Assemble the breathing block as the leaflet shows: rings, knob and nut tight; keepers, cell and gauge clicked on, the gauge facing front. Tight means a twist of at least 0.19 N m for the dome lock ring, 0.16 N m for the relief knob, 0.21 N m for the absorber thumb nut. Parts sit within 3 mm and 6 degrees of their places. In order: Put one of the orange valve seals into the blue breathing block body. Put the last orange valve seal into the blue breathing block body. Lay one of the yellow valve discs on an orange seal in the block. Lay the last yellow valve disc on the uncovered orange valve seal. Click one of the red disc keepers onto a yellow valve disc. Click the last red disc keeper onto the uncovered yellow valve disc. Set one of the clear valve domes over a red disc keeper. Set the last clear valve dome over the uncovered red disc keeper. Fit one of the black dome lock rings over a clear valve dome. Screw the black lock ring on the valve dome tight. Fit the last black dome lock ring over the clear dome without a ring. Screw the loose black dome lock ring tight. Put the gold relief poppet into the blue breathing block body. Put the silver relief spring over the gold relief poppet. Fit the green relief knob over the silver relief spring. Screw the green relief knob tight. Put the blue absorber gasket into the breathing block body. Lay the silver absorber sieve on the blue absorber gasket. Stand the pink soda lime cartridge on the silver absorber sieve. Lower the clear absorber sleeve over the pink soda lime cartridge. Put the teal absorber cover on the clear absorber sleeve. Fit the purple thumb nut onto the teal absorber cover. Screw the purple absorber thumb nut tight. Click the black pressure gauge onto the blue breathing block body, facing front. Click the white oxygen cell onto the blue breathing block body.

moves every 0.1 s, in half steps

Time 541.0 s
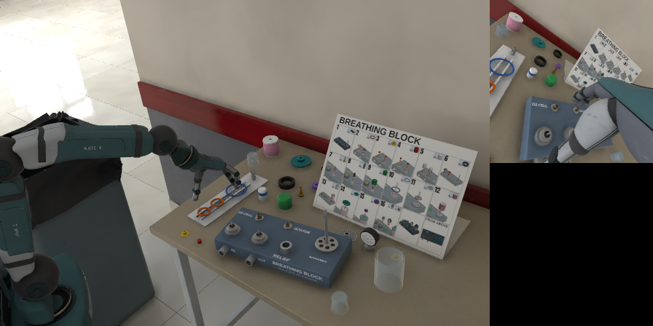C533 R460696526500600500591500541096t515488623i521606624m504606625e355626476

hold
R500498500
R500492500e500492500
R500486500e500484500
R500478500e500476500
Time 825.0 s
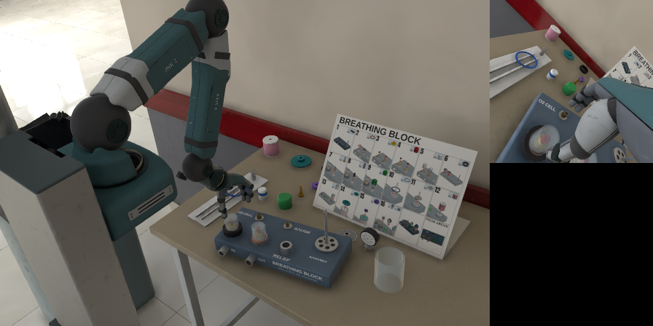C533 R471712527501600501566499575073t515503624i521591626m504591625e473576523

R538490540490476484500
R544496545490476484500
R545498547490478484500
R547496550492478485500
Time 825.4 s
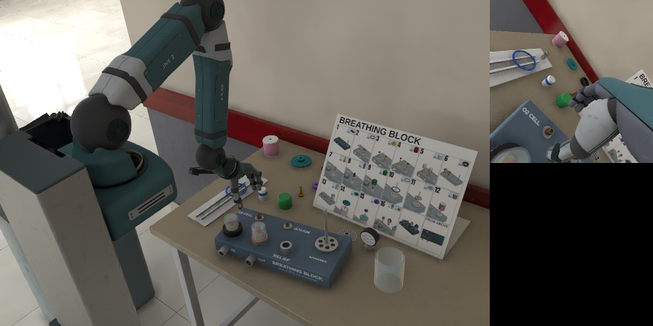C533 R482710538514599495549498587073t515503624i521591626m504591625e471571522

R549498552492480485500
R549500552494480485500
R547500550495480483500
R547500550495482483500
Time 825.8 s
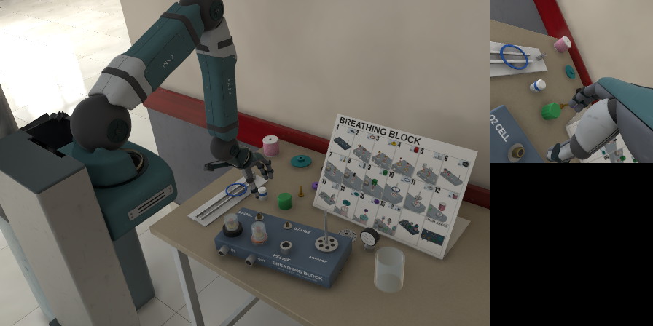C533 R491710547525597493537497593073t515503624i521591626m504591625e471571523

R551502552497484483500
R552508555497484483500
R552514555496486485500
R553518553498488488500
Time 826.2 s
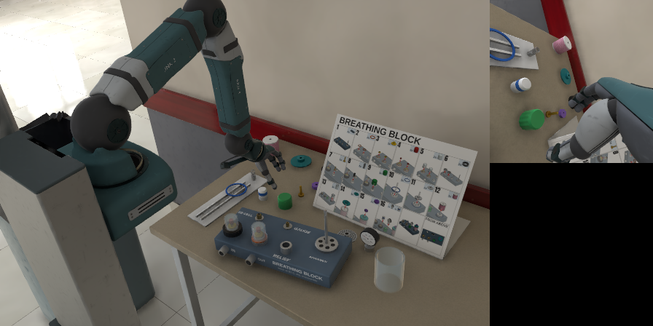C533 R504712560538592494524496597073t515503624i521591626m504591625e472575524

R553518553498490488500
R552520555500490488500
R552522555500490488500
R552522555500492488500
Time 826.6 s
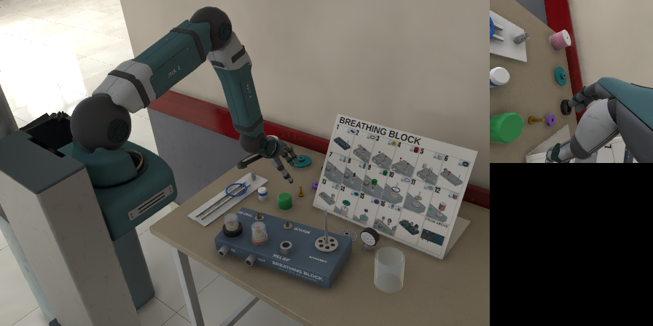C533 R516717572546589496517496598073t515503624i521591626m504591625e474584526

R553522553500492488500
R552522555500492488500
R552522555500492488500
R550524554500492488500
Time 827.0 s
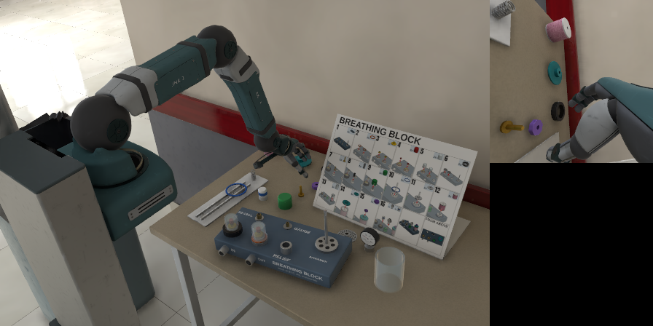C533 R526721583553585498511495599073t515503624i521591626m504591625e475595527

R550524554500492488500
R550524556500492488500
R552526557502494490500
R550530554501496492500
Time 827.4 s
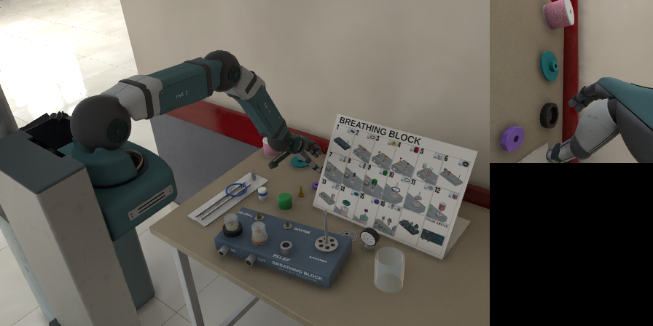C533 R537726595560580501506495600073t515503624i521591626m504591625e475610528

R547530548
R540530541
R531526533
R522520526502500498500
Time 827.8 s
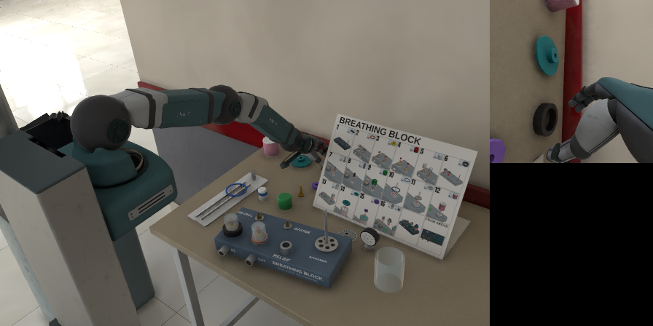C533 R547733604561579501505495600073t515503624i521591626m504591625e473631524

R514510516
hold
hold
hold
R500502500
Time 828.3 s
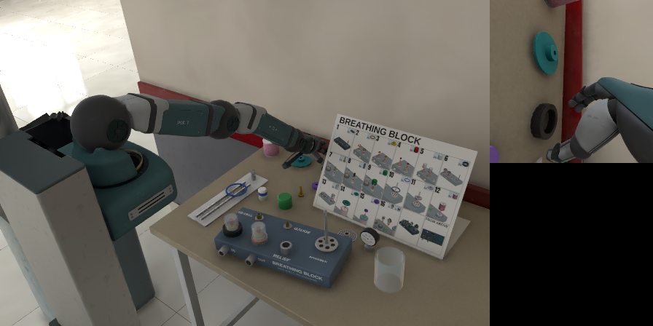C533 R548734606562579501505494600073t515503624i521591626m504591625e471640522

R500510500e498514500
R500526500e500528500
R500540500e500538500
R500540500e502538502
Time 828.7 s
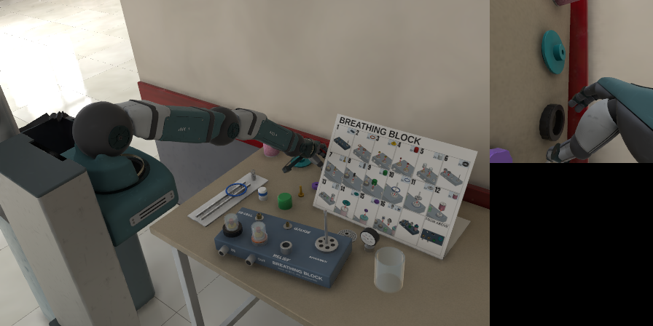C533 R548738606562579502505494600073t515503624i521591626m504591625e471645521

R500528500e502526502
R500510500
hold
hold
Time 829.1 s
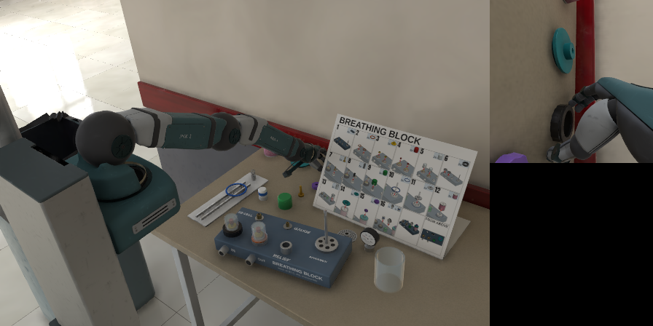C533 R548742606562579502505494600073t515502624i521591626m504591625e471648522

hold
hold
Rt500504500i500497500m500496500
R502498502t500510500i500491500m500490500
Rt500511500i500490500m500489500
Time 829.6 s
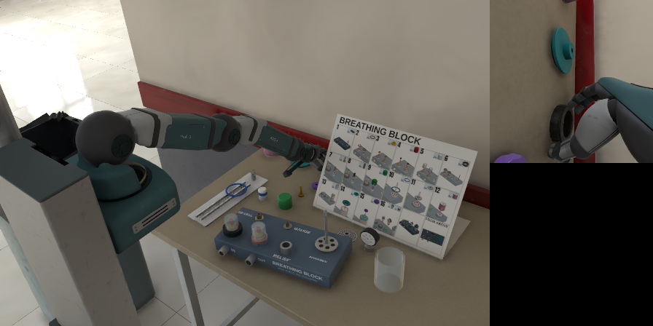C533 R548742606562579502505494600062t515508624i521585626m504585625e471649522

Rt500502500i500501500m500499500
Rt500506500i500498500m500499500
Rt500509499i500495499m500497499
hold
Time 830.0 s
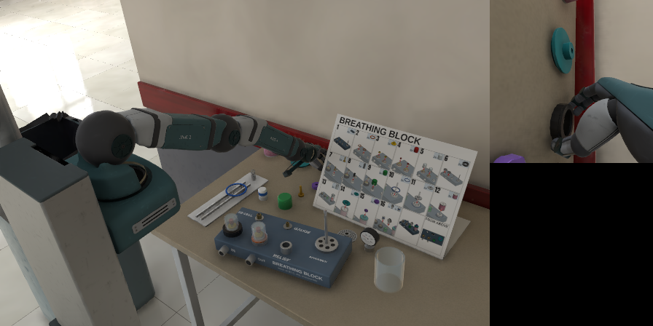C533 R548742606562579502505494600052t515515624i521582625m504581625e471649521

Rt500499500i501500500m500500501
Rt500502500i500498500m500501501
Rt501507500i500495500m500499500
hold
Rt501509499i500493499m500497499
Ri500492500m500497500
Ri500493500
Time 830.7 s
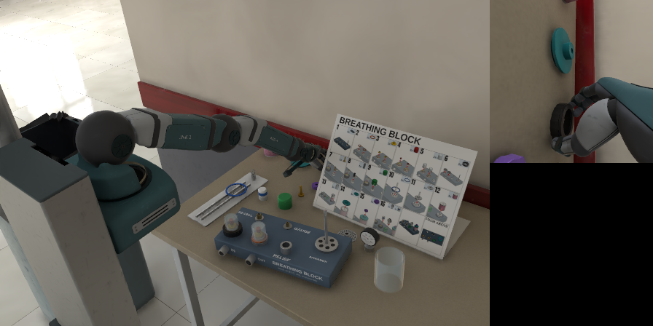C533 R548742606562579502505494600050t515516624i521582625m504579625e471649521

Rt501507499i499494500m500499500
Rt501505500i499495500
Rt500504500i499496500
Rt500503500i500497500m501500500
Ri500496499
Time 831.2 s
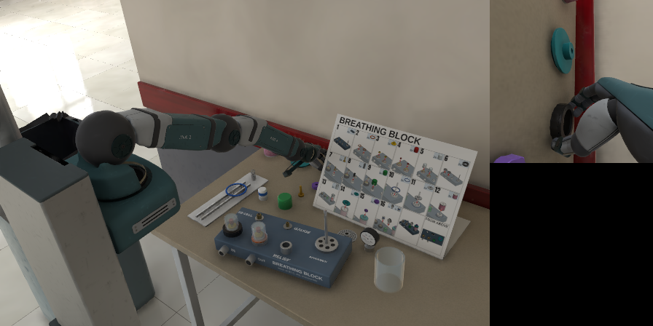C533 R548742606562579502505494600051t515515625i521582626m504579625e471649521

R498498498t500505499i500495499
R497496495t501506499m500499500
R497492495
R496488497
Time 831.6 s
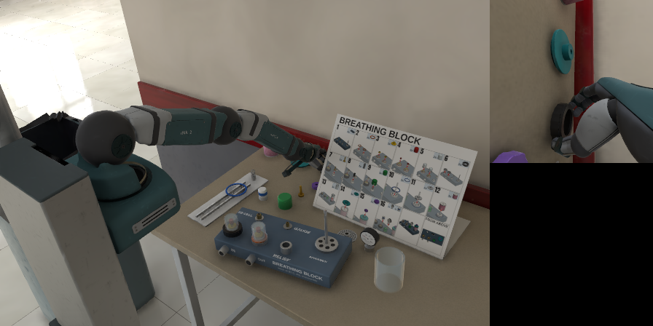C533 R548741605562579502505494600050t515515624i521582625m504579625e472645523

R496478497
R493468495t500505500i500496500
R482452485t500504500
R472444471
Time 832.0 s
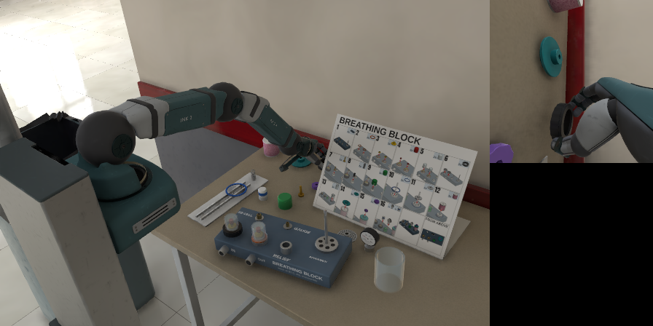C533 R545733603562579502505493600051t515515624i521582625m504579625e475630526

R464448458
R460462447
R461472439
R461478435498502502500
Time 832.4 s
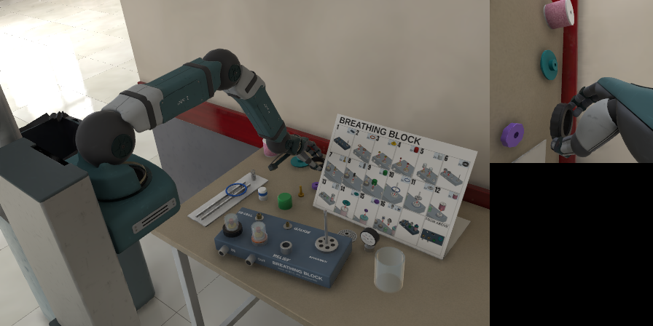C533 R537726594562578502505493600051t515515624i521582625m504579625e476609528

R462480433
R462480433500502500500
R462482433500504500500
R462482433
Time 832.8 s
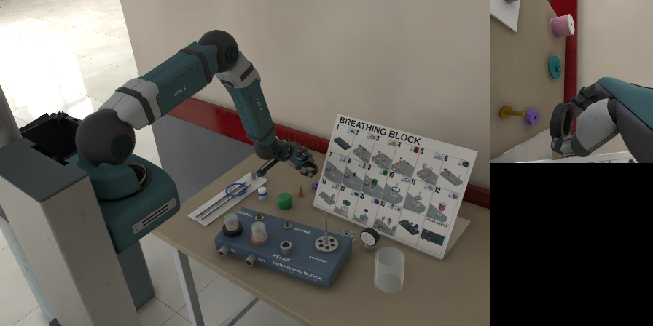C533 R528721578562579501507493600051t515515624i521582625m504579625e476597526

R462482433
R463482436498504502500
R463484436
R462484433500504500500
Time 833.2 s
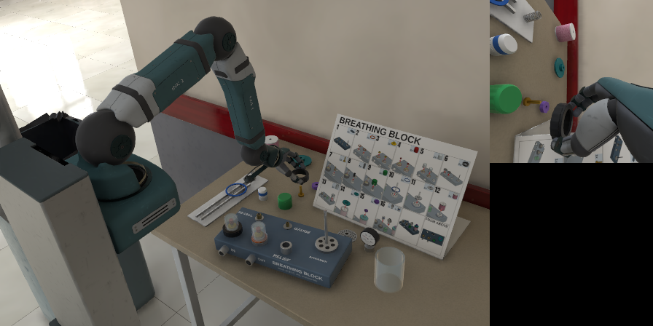C533 R519717564561579499509494599051t515515624i521582625m504579625e476589523

R462486433
R463488436500504500500
R461490435
R459492435500504500500
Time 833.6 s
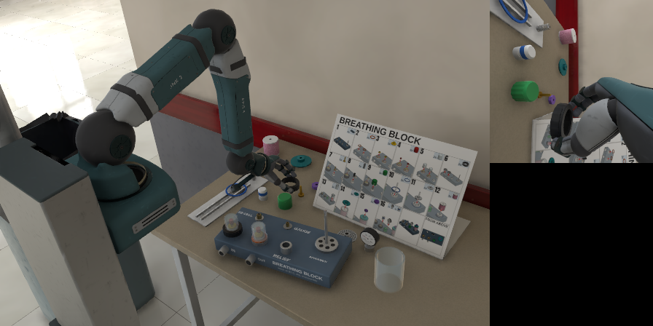C533 R511714550562579498512494599051t515515624i521582625m504579625e476584520

R460494433500504500500
R460496433498504500500
R459496435498504500500t501504500
R459496435500506500500
